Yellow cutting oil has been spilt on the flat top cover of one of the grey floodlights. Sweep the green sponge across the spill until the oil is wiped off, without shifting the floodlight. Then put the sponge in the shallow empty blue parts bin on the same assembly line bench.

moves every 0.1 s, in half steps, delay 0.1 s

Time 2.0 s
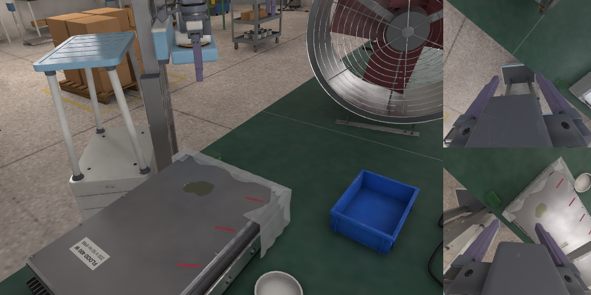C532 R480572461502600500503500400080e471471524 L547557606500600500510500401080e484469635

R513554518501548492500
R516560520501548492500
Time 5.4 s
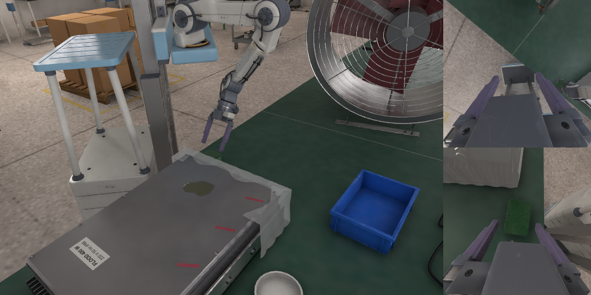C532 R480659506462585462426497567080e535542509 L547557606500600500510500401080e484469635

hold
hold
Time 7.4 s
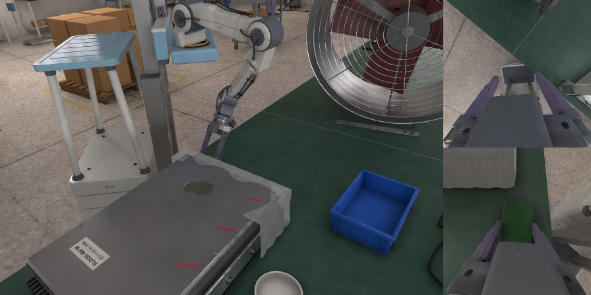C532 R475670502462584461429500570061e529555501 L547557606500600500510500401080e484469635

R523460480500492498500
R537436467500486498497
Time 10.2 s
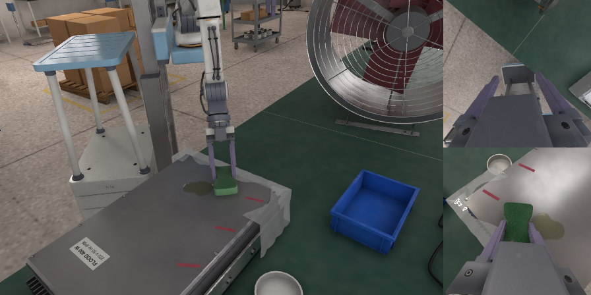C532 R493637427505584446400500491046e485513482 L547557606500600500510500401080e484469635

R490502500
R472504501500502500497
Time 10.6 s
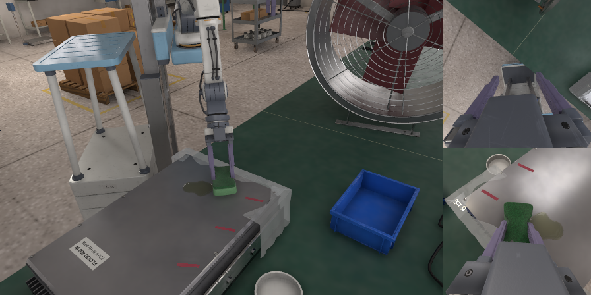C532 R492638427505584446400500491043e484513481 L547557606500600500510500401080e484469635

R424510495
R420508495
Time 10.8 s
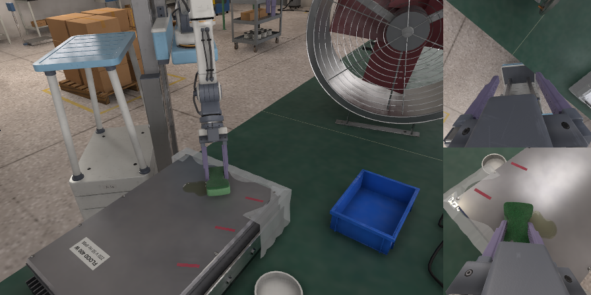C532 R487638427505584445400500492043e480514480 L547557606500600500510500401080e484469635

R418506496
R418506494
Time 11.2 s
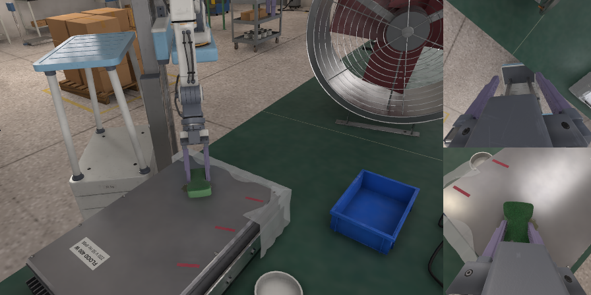C532 R473638426505584445400501492043e469514479 L547557606500600500510500401080e484469635

R444506481
R475506470
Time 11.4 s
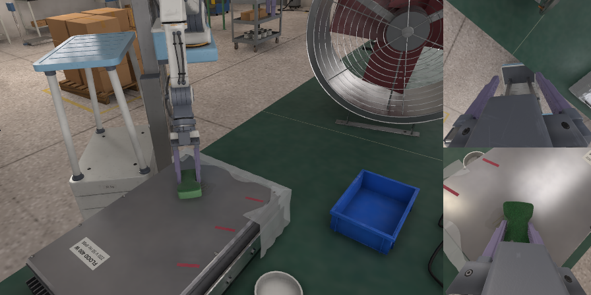C532 R466639425505584445400501492043e464515479 L547557606500600500510500401080e484469635

R511504472
R543504480
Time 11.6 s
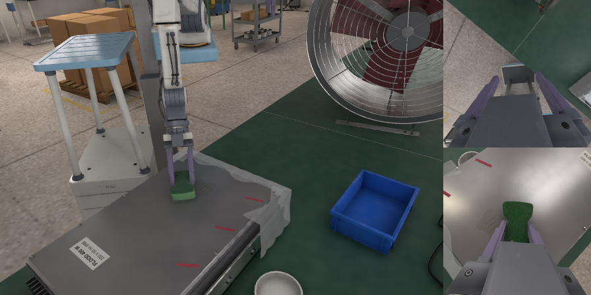C532 R463639423505584445400501492043e461515479 L547557606500600500510500401080e484469635

R566504493
R578506503
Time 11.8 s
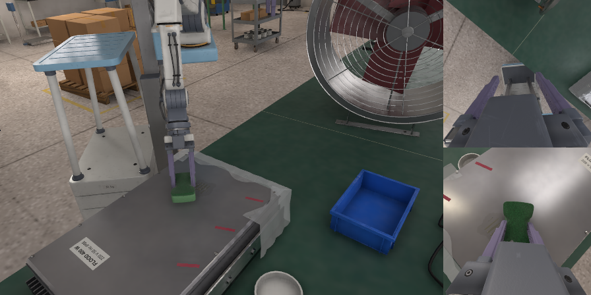C532 R465639421505584445400501492043e464516479 L547557606500600500510500401080e484469635

R583506508
R583506510
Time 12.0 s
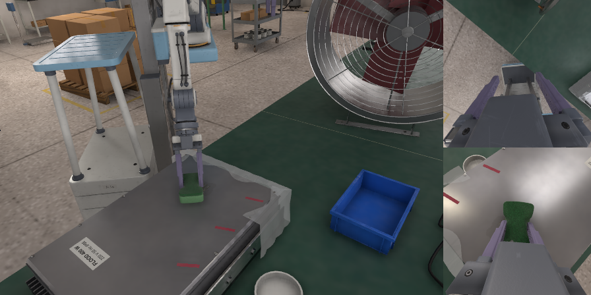C532 R472639420505584445400500492043e468516478 L547557606500600500510500401080e484469635

R583506510
R583506510
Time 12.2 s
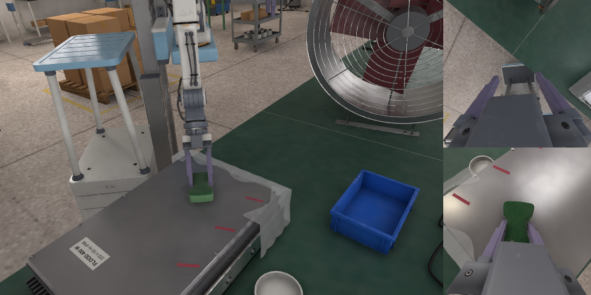C532 R478639421504583445400500492043e474516479 L547557606500600500510500401080e484469635

R581506511
R577506511
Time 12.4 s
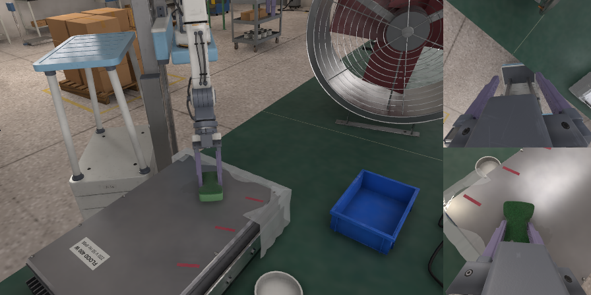C532 R485639421504583445400500492043e479516479 L547557606500600500510500401080e484469635

R562506510
hold
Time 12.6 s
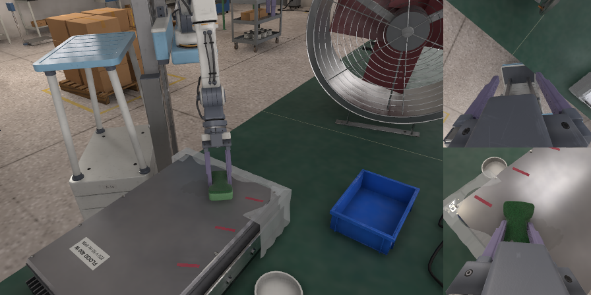C532 R492639422504583445400500492043e484516480 L547557606500600500510500401080e484469635

hold
hold
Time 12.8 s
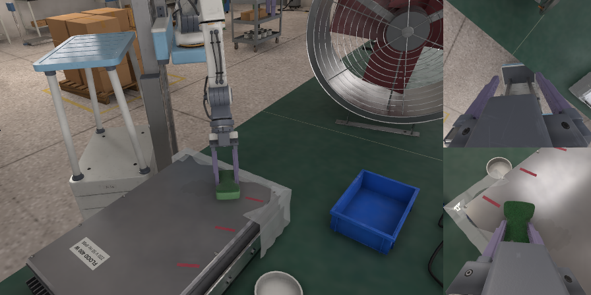C532 R496639422504583445400500492043e487517481 L547557606500600500510500401080e484469635

hold
R526490498500492500500
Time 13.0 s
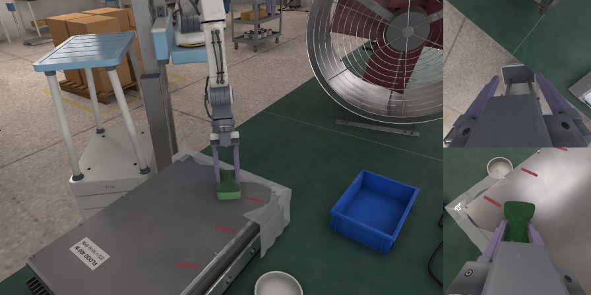C532 R496639422504583445400500492043e487517481 L547557606500600500510500401080e484469635

R550474494500486500500
R577460487498478498500
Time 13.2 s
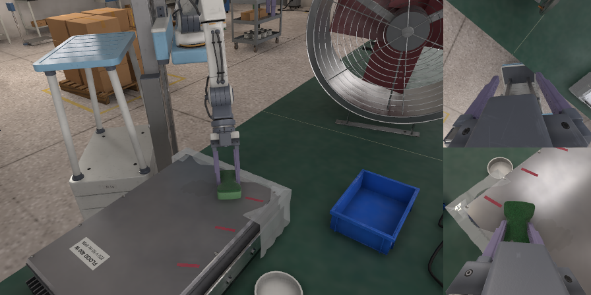C532 R497639422505584445400500491043e487516481 L547557606500600500510500401080e484469635

R592454482498474498500
R608456482498470498497
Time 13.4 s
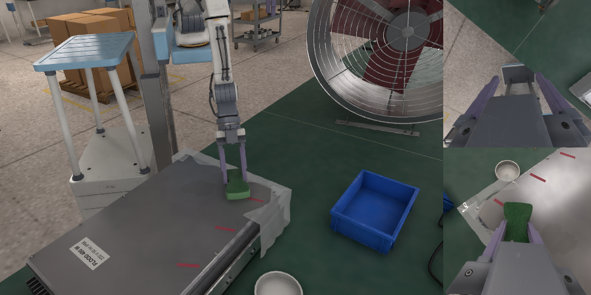C532 R503636421508583445401500485043e490515482 L547557606500600500510500401080e484469635

R623462481498470498500
R633470482496468499500
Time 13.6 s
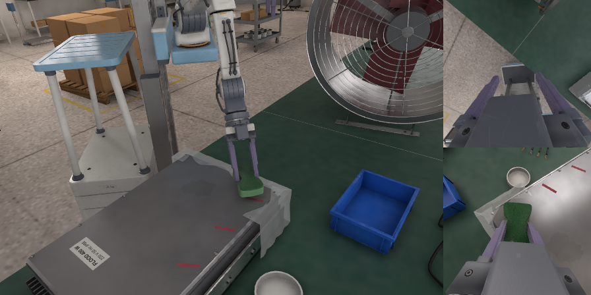C532 R512632420513583446403500477043e493513484 L547557606500600500510500401080e484469635

R637478483496468499500
R640488486495470497500
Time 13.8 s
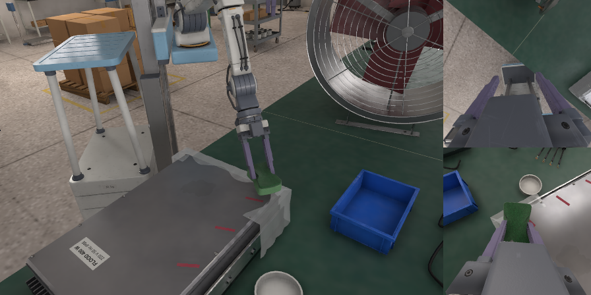C532 R523629418518582446405500468043e497513486 L547557606500600500510500401080e484469635

R640494490497472496500
R635498493497474496497
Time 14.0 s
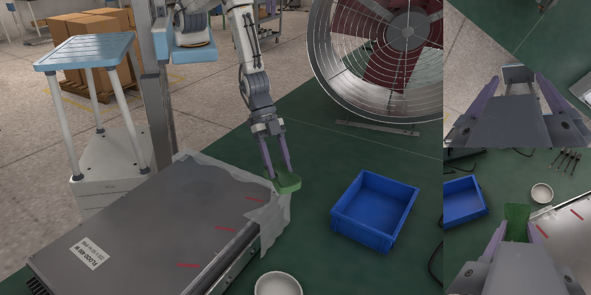C532 R535628416524582447409500459041e501515487 L547557606500600500510500401080e484469635

R629500496498476498500
R609500498496480499500
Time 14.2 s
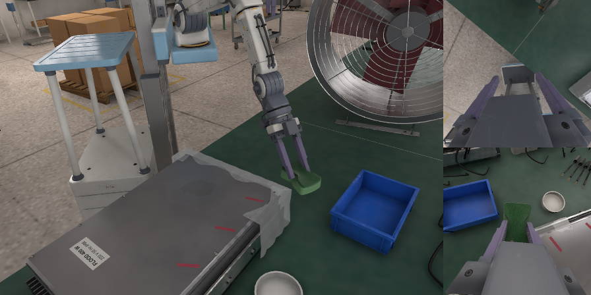C532 R546628415529581449412501452040e506519488 L547557606500600500510500401080e484469635

R587502501498486498500
R570502504498488498500
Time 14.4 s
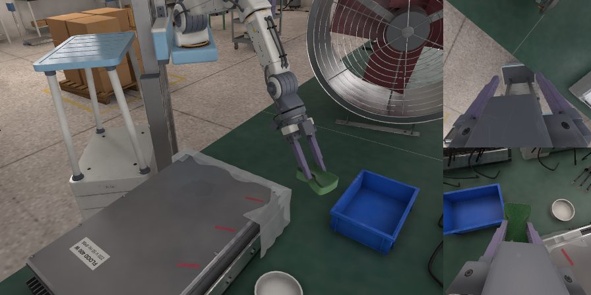C532 R557628415532581450415500447040e510522488 L547557606500600500510500401080e484469635

R564502505500490498497
R564502505500488498500
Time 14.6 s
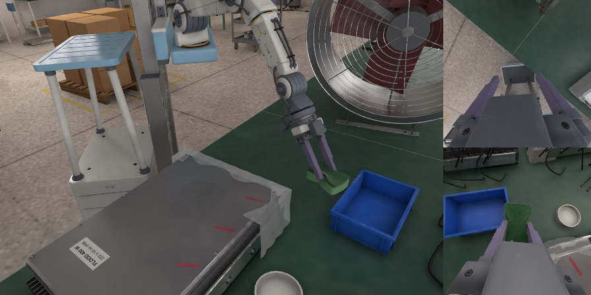C532 R563628415534580451417500444040e512525489 L547557606500600500510500401080e484469635

R582502506497486496500
R605502511497482496500
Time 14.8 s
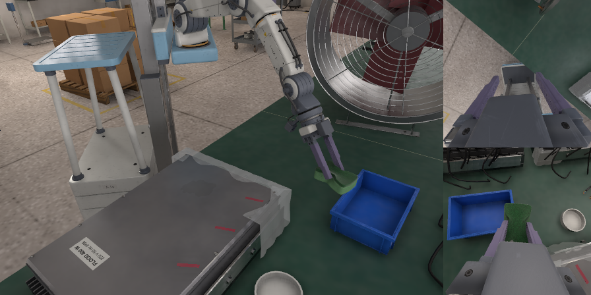C532 R568628415535580452419500441038e514528490 L547557606500600500510500401080e484469635

R620502516497482496500
R621502520497482496500
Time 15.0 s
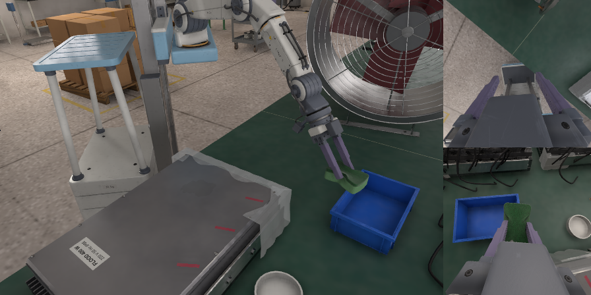C532 R577629416539579453422501437038e517532491 L547557606500600500510500401080e484469635

R609502522495484495500
R597500524495486495500
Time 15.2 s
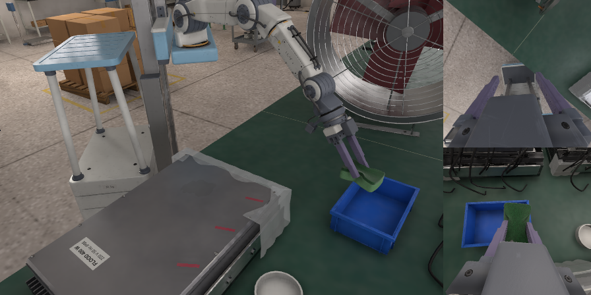C532 R587629417542579455426501433038e521538493 L547557606500600500510500401080e484469635

R581498523495488495500
R564498520
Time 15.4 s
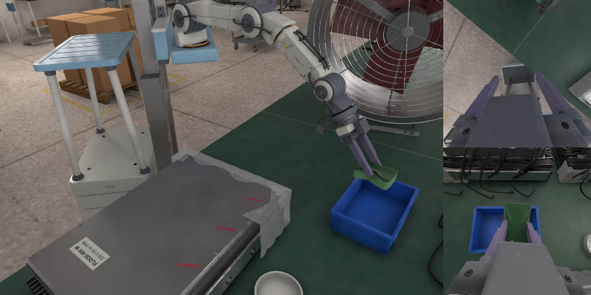C532 R596629419545577455429501430038e524545495 L547557606500600500510500401080e484469635

R541498515497494496500
hold
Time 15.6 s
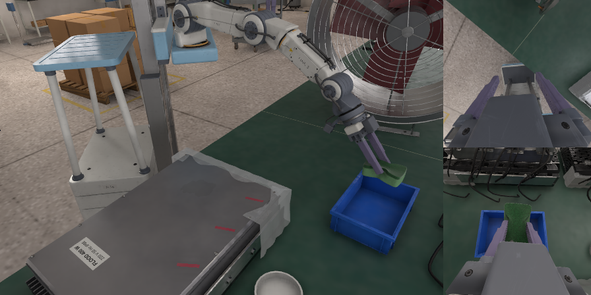C532 R602629421547577456431501428038e525550496 L547557606500600500510500401080e484469635

R507498503
hold
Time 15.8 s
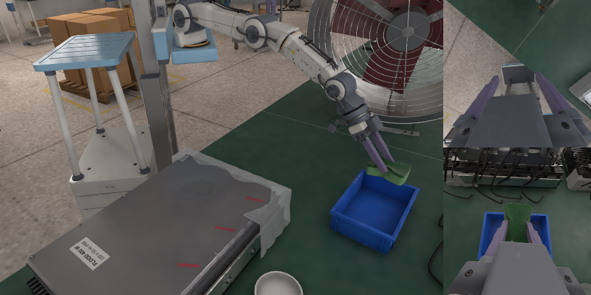C532 R605629421548576456432501427038e526552497 L547557606500600500510500401080e484469635

hold
hold
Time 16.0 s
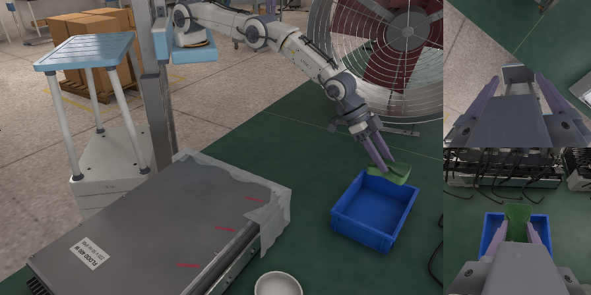C532 R605629422548576456432501427038e526552497 L547557606500600500510500401080e484469635

R500502500 L500502500
R500510500e500514500 L500510500e500510500
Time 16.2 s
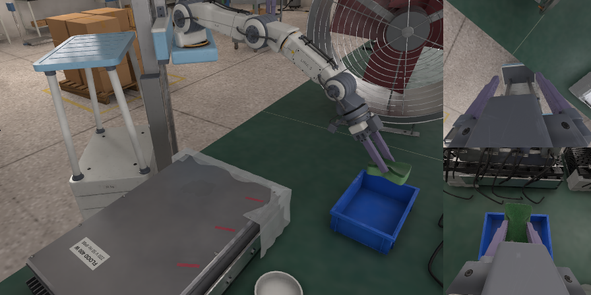C532 R605629422548576456432501427038e526552497 L547557606500600500510500401080e484469635

R500524500e500528500 L500524500e500524500
R500540500e500542500 L500540500e500540500
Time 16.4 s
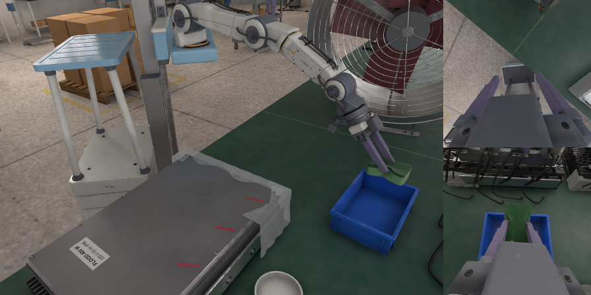C532 R605629422548576456432501427038e526552497 L547558606500600500510500401080e484470635

R500552500e500554500 L500552500e500548500
R500560500e500564500 L500560500e502552500
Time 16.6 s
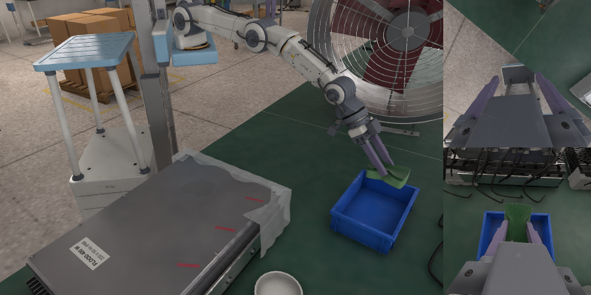C532 R605632422548576456432501427038e526556497 L547561606500600500510500401080e484473635

R500560500e500566500 L500562500e502552500
R500556500e500560500 L498558500e502552500
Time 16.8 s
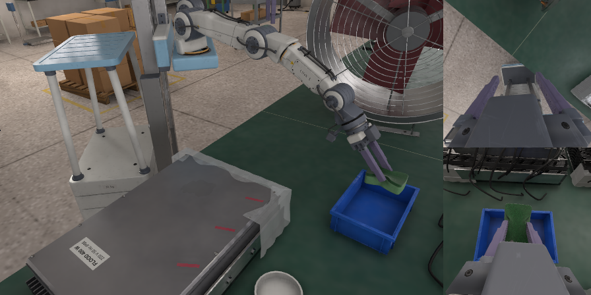C532 R605638422548576456432501427038e526561497 L547566606500600500510500401080e484477635

R500550500e500552500 L498550500e498550500
R500548500e500550500 L500548500e498550500
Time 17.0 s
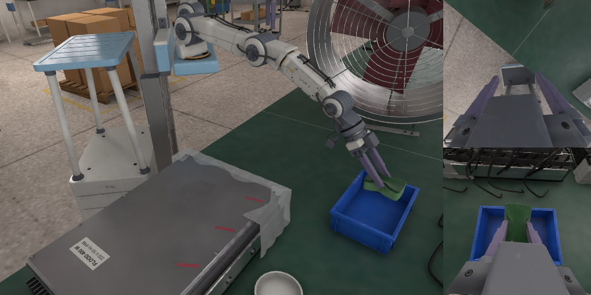C532 R605643422548576456432501427038e526566497 L547572606500600500510500401080e484482635

R500550500e500550500 L500548500e500550500
R500548500e500548500 L500548500e500550500
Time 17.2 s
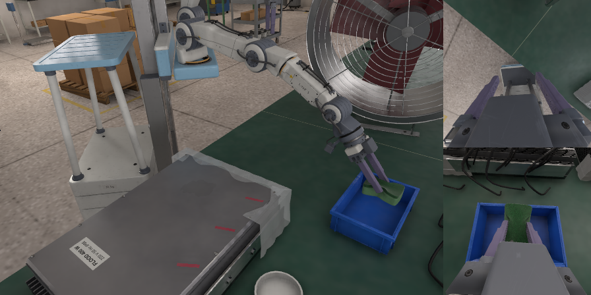C532 R605647422548576456432501427038e526571497 L547576606500600500510500401080e484486635

R500548500e500550500 L500548500e500550500
R500548500e500548500 L500548500e500550500
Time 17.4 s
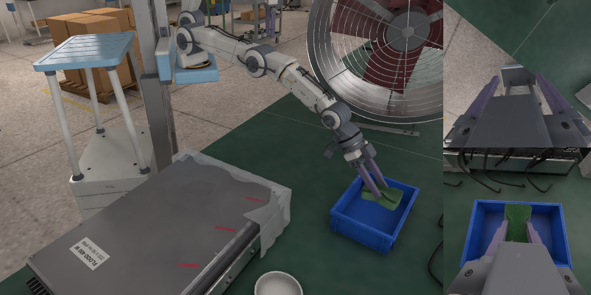C532 R605652422548576456432501427038e526575497 L547580606500600500510500401080e484490635

R500550500e500552500 L500550500e500550500
R500550500e500550500 L500550500e500550500
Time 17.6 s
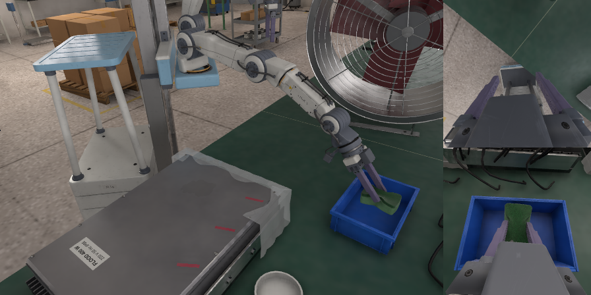C532 R605656421548576456432501427038e526579497 L547584606500600500510500401080e484495635

R500550500e500550500 L500550502e500550500
R500548500e500548500 L500550502e500550500
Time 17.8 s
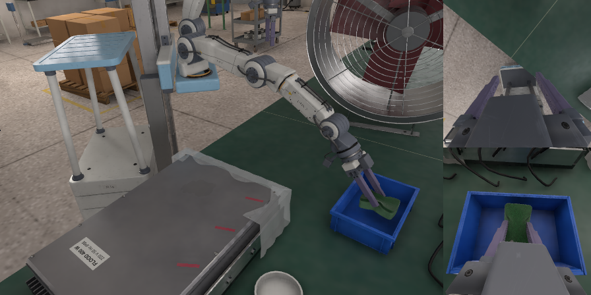C532 R605660421548576456432501427038e526584497 L547589606500600500510500401080e484499635

R500544500e500542500 L500544500e498550500
R500532500e502530500 L498532500e494546503
